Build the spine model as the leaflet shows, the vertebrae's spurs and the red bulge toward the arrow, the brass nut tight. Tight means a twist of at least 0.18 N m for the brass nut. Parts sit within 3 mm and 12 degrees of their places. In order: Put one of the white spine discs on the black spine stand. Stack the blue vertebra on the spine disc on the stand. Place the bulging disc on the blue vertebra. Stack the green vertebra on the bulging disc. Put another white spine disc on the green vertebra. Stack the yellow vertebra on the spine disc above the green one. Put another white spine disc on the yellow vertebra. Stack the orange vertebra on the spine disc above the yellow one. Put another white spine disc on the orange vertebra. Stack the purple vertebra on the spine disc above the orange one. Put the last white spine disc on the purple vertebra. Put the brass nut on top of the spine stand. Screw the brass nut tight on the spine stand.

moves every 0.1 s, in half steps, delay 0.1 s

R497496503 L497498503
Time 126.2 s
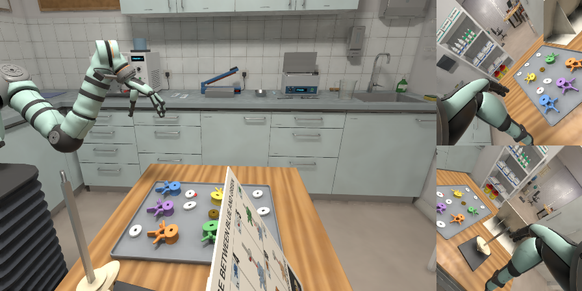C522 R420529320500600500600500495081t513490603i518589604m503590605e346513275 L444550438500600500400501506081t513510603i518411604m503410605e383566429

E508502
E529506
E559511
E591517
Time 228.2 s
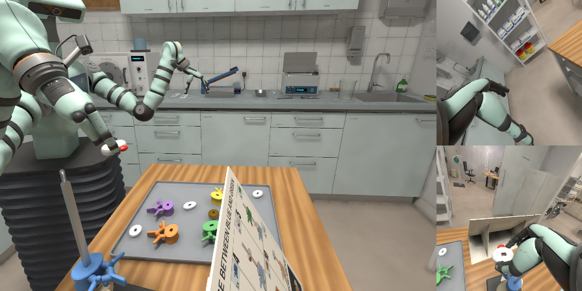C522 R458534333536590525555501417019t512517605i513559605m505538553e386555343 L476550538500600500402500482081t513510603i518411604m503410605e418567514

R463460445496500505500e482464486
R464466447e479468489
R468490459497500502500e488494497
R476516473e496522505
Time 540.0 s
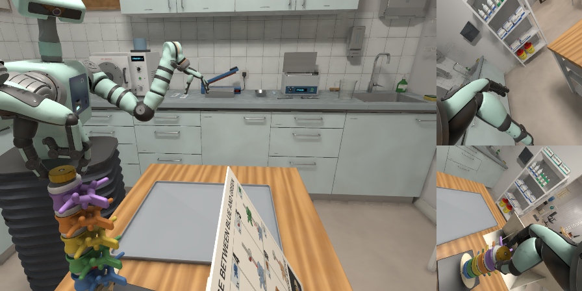C522 R450539320500600500596500527021t511517605i515562605m505538559e376537338 L476550538500600500402500482081t513510603i518411604m503410605e418567515

Rt484508499i515493500
Rt490509499i508492500
Rt499510500i501491499
Rt506510500i495490498
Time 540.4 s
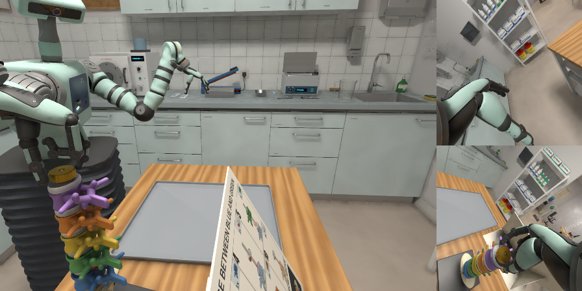C522 R450539320500600500596500527008t496525604i529554605m505538559e376537338 L476550538500600500402500482081t513510603i518411604m503410605e418567515

Rt508510500i494490498
Rt509506500i495493498
Rt509505500i495494498
Rt510505499i494494498
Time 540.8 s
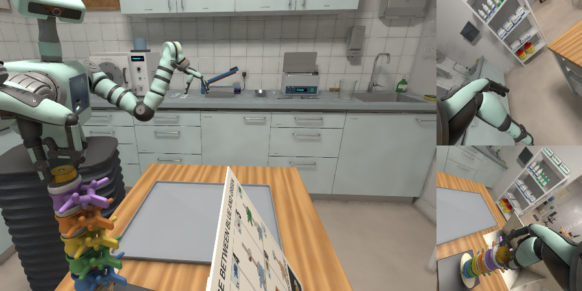C522 R450539320500600500596500527006t499527605i526552605m505538559e376537338 L476550538500600500402500482081t513510603i518411604m503410605e418567515

Rt511505499i493495498
Rt512506499i492495498
Rt512507498i492494497
Rt512508498i493493498
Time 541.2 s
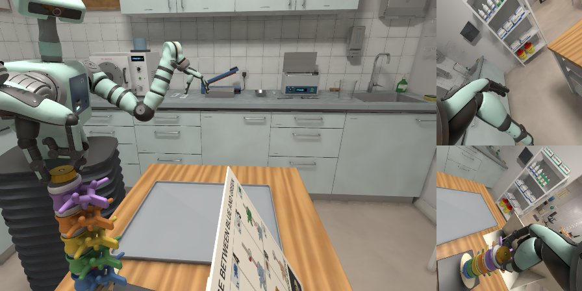C522 R450539320500600500596500527013t505522605i519557605m505538559e376537338 L476550538500600500402500482081t513510603i518411604m503410605e418567515

Rt511510498i495492498
hold
Rt505499500i498502500
Rt503496500i498505500
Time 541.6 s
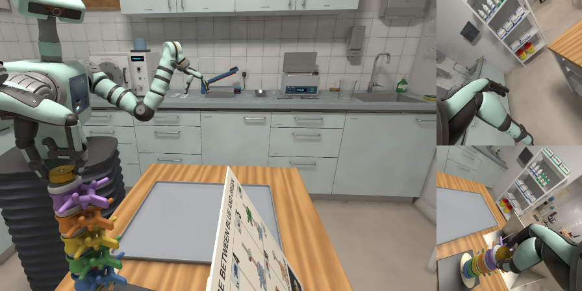C522 R450539320500600500596500527015t513520605i513559605m505538559e376537338 L476550538500600500402500482081t513510603i518411604m503410605e418567515

Rt501496500i500505500
Rt494498500i506502500
Rt487502500i513498500
Rt483506499i516493499
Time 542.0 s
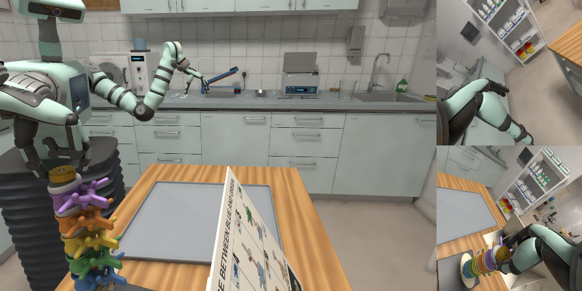C522 R450539320500600500596500527020t508517606i519562606m505538559e376537338 L476550538500600500402500482081t513510603i518411604m503410605e418567515

Rt487508499i511492500
Rt496509499i504492499
Rt504511500i497490499
Rt508511500i494490498
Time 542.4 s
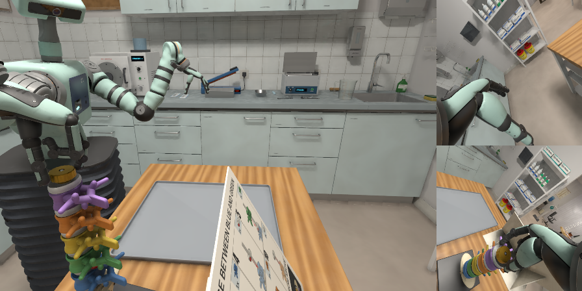C522 R450539320500600500596500527006t498527605i528552605m505538559e376537338 L476550538500600500402500482081t513510603i518411604m503410605e418567515

Rt508506500
Rt508506500i494494498
Rt509505500i494494498
Rt510505499i493495498
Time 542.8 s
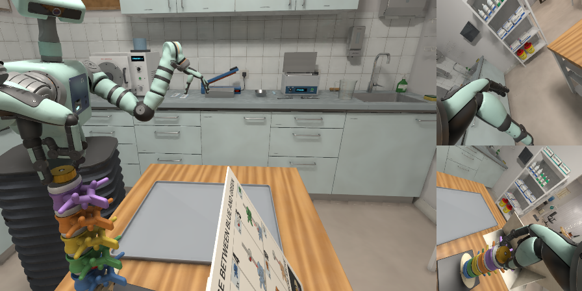C522 R450539320500600500596500527007t500526605i525553605m505538559e376537338 L476550538500600500402500482081t513510603i518411604m503410605e418567515

Rt512505498i493495497
Rt512506498i492494497
Rt513508498i493493498
Rt512509498i494492498
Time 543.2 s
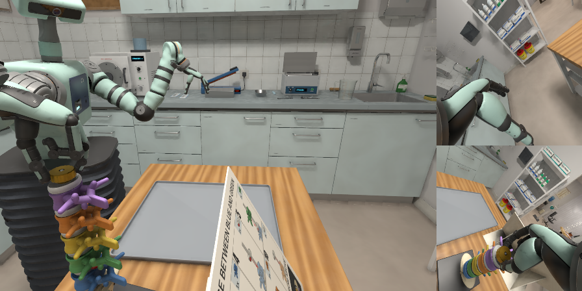C522 R450539320500600500596500527013t506522605i517557605m505538559e376537338 L476550538500600500402500482081t513510603i518411604m503410605e418567515

hold
Rt506500500i497501500
Rt504497500i498504500
Rt503496500i498505500
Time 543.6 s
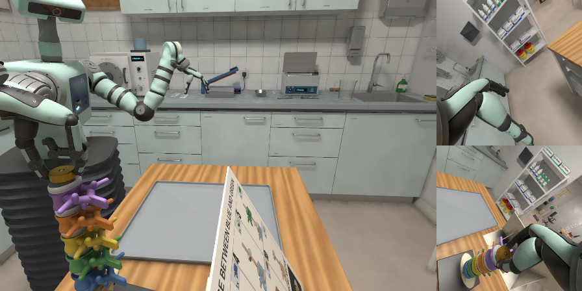C522 R450539320500600500596500527017t513520605i513559606m505538559e376537338 L476550538500600500402500482081t513510603i518411604m503410605e418567515

Rt497497500i503504500
Rt489500500i510500500
Rt484505500i516495500
Rt485508499i514492500
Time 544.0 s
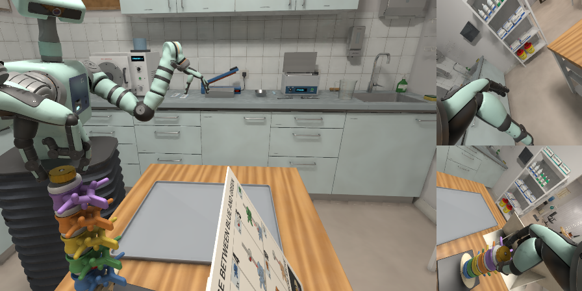C522 R450539320500600500596500527019t504518606i522561606m505538559e376537338 L476550538500600500402500482081t513510603i518411604m503410605e418567515

Rt493509499i507492499
Rt501510500i499491499
Rt507511500i494490498
Rt509507500
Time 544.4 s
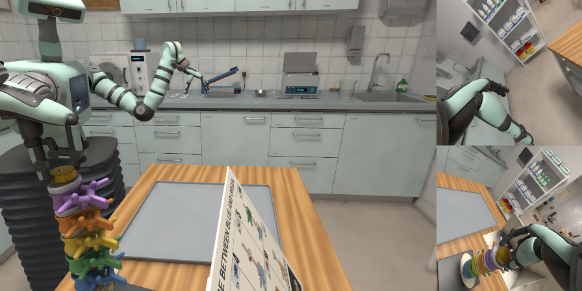C522 R450539320500600500596500527005t498527605i527552605m505538559e376537338 L476550538500600500402500482081t513510603i518411604m503410605e418567515

Ri495494498
Rt509505500i495494498
Rt510505499i494495498
Rt511505499i493495498
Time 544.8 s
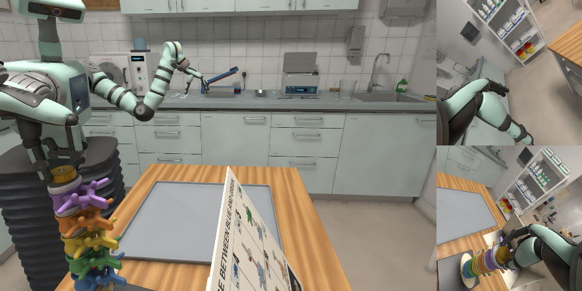C522 R450539320500600500596500527007t500526605i525553605m505538559e376537338 L476550538500600500402500482081t513510603i518411604m503410605e418567515

Rt512505498i492495497
Rt513506498i493494497
Rt513508498i494493498
Rt512509498i495492498
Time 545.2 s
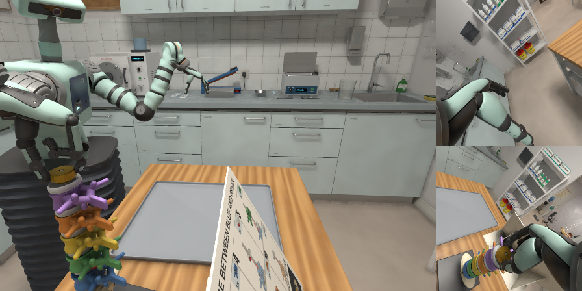C522 R450539320500600500596500527013t506522605i517557605m505538559e376537338 L476550538500600500402500482081t513510603i518411604m503410605e418567515

Rt508499500i495501500
Rt507497500i497503500
Rt505496500i498505500
Rt500497500i501504500
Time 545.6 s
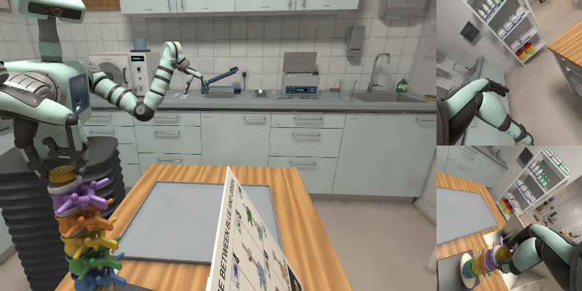C522 R450539320500600500596500527018t514518605i512560605m505538559e376537338 L476550538500600500402500482081t513510603i518411604m503410605e418567515

Rt492499500i507502500
Rt485503500i514497500
Rt484507500i516493500
Rt489509499i510492499
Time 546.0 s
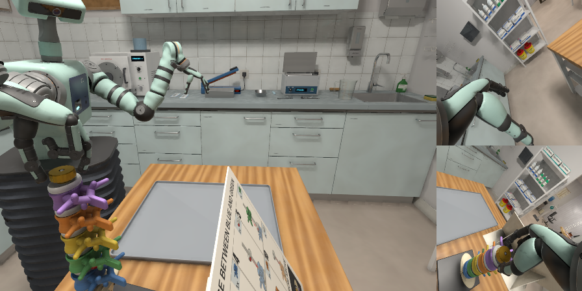C522 R450539320500600500596500527017t501519605i525560606m505538559e376537338 L476550538500600500402500482081t513510603i518411604m503410605e418567515

Rt498510499i502491499
Rt505511500i495490499
Rt508510500i494490498
Rt509506500i495493498
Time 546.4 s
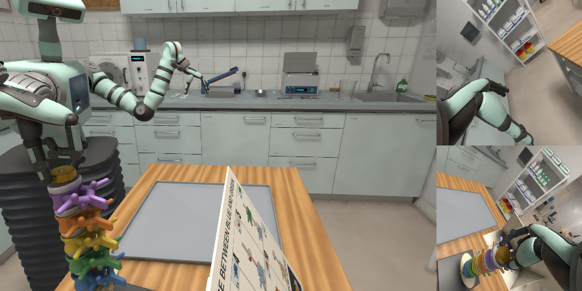C522 R450539320500600500596500527005t498528605i527552605m505538559e376537338 L476550538500600500402500482081t513510603i518411604m503410605e418567515

Rt509505500i495494498
Rt510504500i494495498
Rt511504499i493495498
Rt513505499i493495498
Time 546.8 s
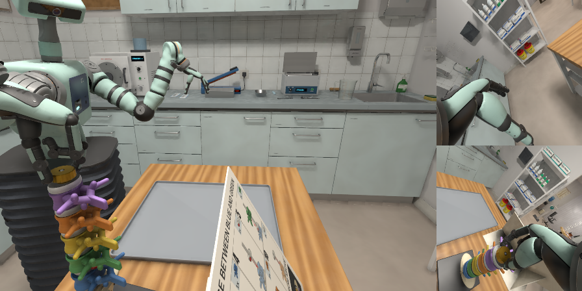C522 R450539320500600500596500527007t500526605i524554605m505538559e376537338 L476550538500600500402500482081t513510603i518411604m503410605e418567515

Rt513505498i492495497
Rt514507498i493494497
Rt513508498i493493497
Rt512509498i496492498
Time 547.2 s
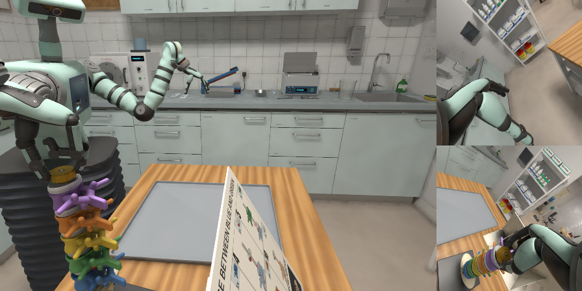C522 R450539320500600500596500527013t505522604i516557605m505538559e376537338 L476550538500600500402500482081t513510603i518411604m503410605e418567515

Rt509507499i498494499
Rt508501500i498500500
Rt508496500i498505500
Rt507495500
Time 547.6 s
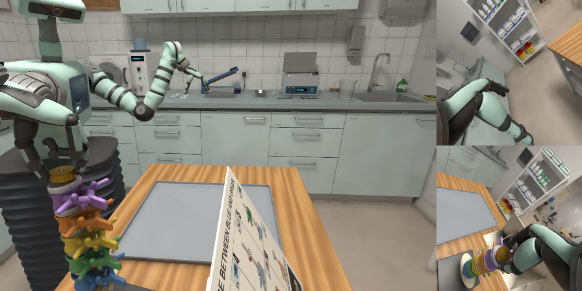C522 R450539320500600500596500527017t511520605i513560605m505538559e376537338 L476550537500600500402500482081t513510603i518411604m503410605e418567515

Rt503497500
hold
Rt499499500i501501500
Rt500501500i500499500
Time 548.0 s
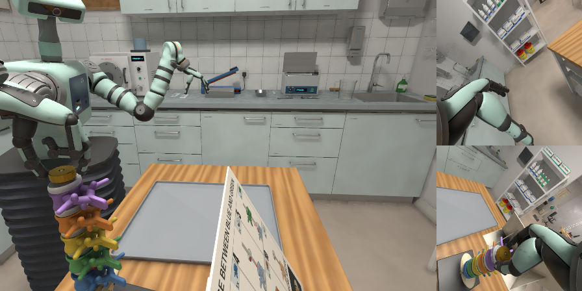C522 R450539320500600500596500527021t514517605i512562605m505538559e376537338 L476550538500600500402500482081t513510603i518411604m503410605e418567515

Rt499500500i500499500m500500501
Rt499499500i500499500m500499503
Ri500501500m500499503
Rt499497500i500503500
R497498502
hold
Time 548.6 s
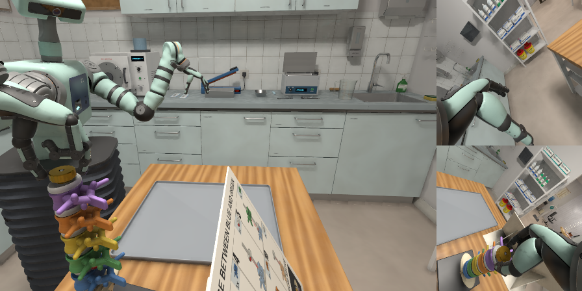C522 R450539320500600500596500527023t513515605i512564605m505537562e376537338 L476550538500600500402500482081t513510603i518411604m503410605e418567515

R497498502
hold
R497498502
hold
R498498501
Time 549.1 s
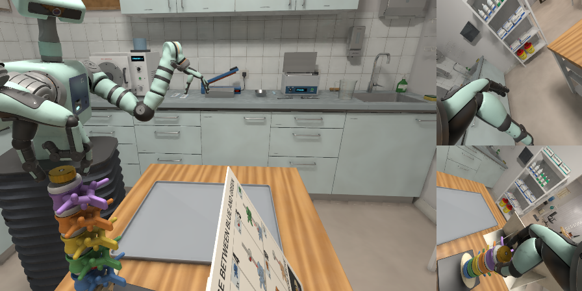C522 R450539320500600500596500527024t513514605i512565605m505537562e376538338 L476550538500600500402500482081t513510603i518411604m503410605e418567515

hold
hold
R497498502
hold
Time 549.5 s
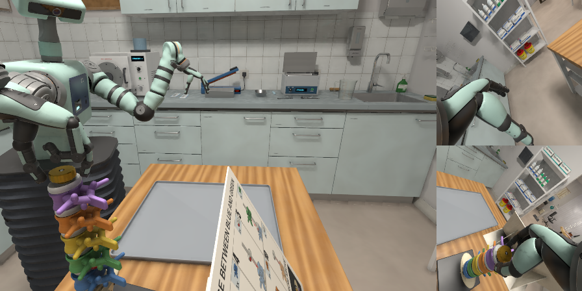C522 R450540320500600500596500527024t513514605i512565605m505537562e376538338 L476550538500600500402500482081t513510603i518411604m503410605e418567515

hold
hold
R497498502
hold
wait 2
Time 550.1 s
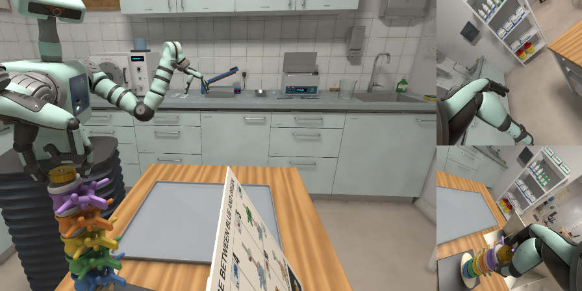C522 R450540320500600500596500527024t513514605i512565605m505537562e376538338 L476550538500600500402500482081t513510603i518411604m503410605e418567515

R496494501
R497492502
R497492502
R497492502
R498492501
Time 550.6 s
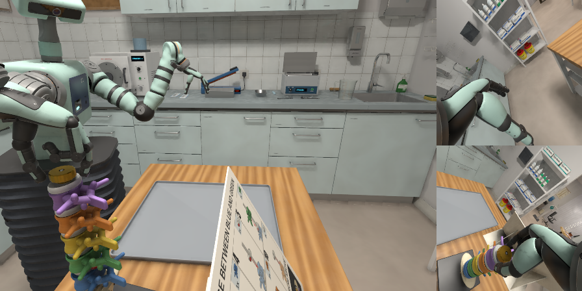C522 R450539320500600500596500527024t513514605i512565605m505537562e376537338 L476550538500600500402500482081t513510603i518411604m503410605e418567515

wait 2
R497496502
hold
Rt500504500i500497500
Rt500506500i500495500
hold
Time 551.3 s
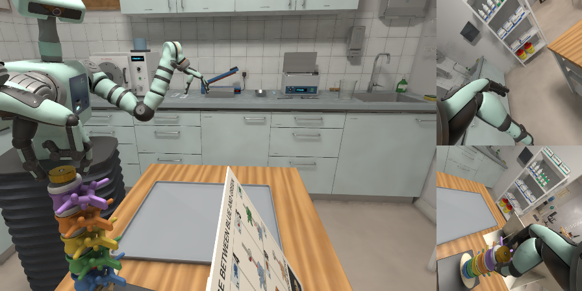C522 R450539320500600500596500527020t513517605i512563605m505537562e376537338 L476550538500600500402500482081t513510603i518411604m503410605e418567515

Rt500505500i500495500
Rt500499500i500495500
Rt500499500i500495500
Rt500504499i501496499
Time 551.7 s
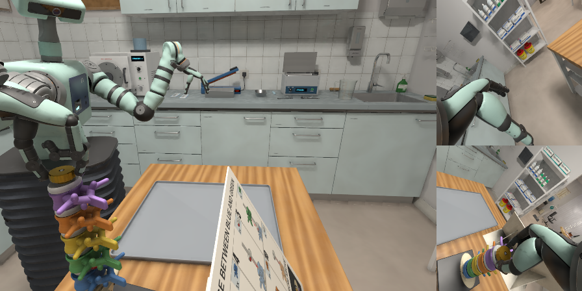C522 R450539320500600500596500527018t513518605i512559606m505537562e376537338 L476550538500600500402500482081t513510603i518411604m503410605e418567515

Rt501510498i502492498m500500498
Rt501514497i502489497m500500497
hold
Rt501513497i501489497m500500497
hold
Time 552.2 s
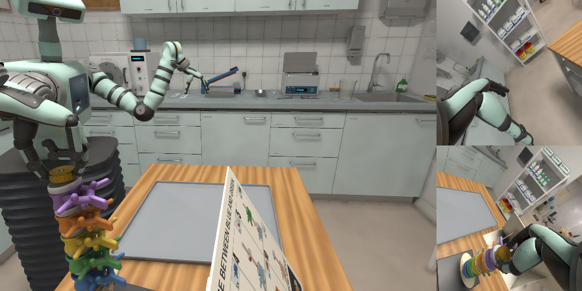C522 R450539320500600500596500527015t513520604i513558605m506537558e376537338 L476550538500600500402500482081t513510603i518411604m503410605e418567515

Rt501509498i501492498m500500497
Rt501506499i501496499
Rm500500498
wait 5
R497496502502508499500
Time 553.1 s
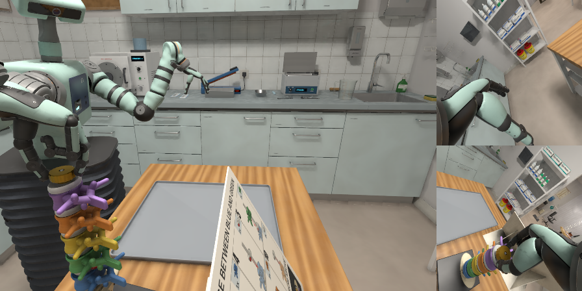C522 R450539320500600500596500527016t513519604i513559605m506537555e376537338 L476550538500600500402500482081t513510603i518411604m503410605e418567515

R497496502502520499500
R498496504500528500500
R497496502500530500500
R497496502500530500500
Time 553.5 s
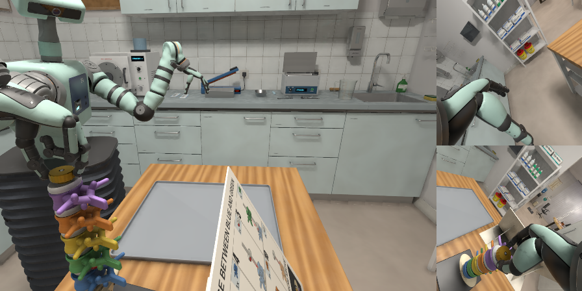C522 R450539320501600500600499508015t512520604i513558605m506537555e373538338 L476550538500600500402500482081t513510603i518411604m503410605e418567515

R497496502500530500500
R497496502500530500500
R497496502500530500500
R497496502500530500500
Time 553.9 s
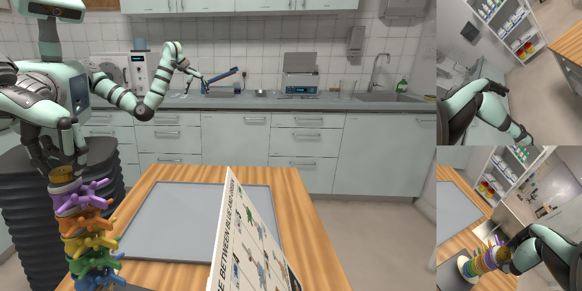C522 R450539320500600500599500485015t512520604i513558605m506537555e370538338 L476550538500600500402500482081t513510603i518411604m503410605e418567515

R497496502500530500500
R498496501500530500500
R498496501500530500500
R497496502499530498500t504507499i500494499
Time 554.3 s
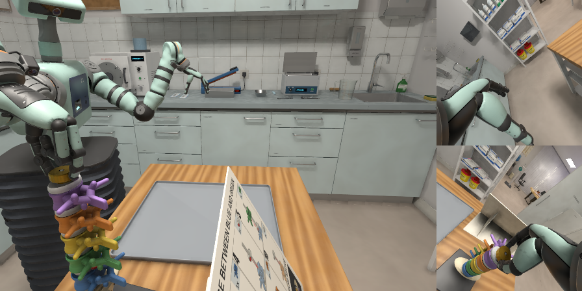C522 R450539320500600500593500463015t510520604i514558605m506537555e368536338 L476550538500600500402500482081t513510603i518411604m503410605e418567515

R497496502499530498500t505508499i500493499m500501499
R497496502500530500500t506509498i500492498
R497496502500488500500m500501498
hold
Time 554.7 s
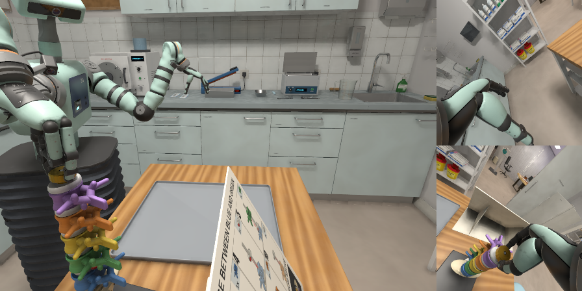C522 R450539319501600500588499453014t511521604i513558605m506538554e367535338 L476550537501600500402500482081t513510603i518411604m503410605e418567515

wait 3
R498496504500500500500t502504499i500496499
Rt501500500i500499500
Rt500499500i500501500
Rt500499500i500502500
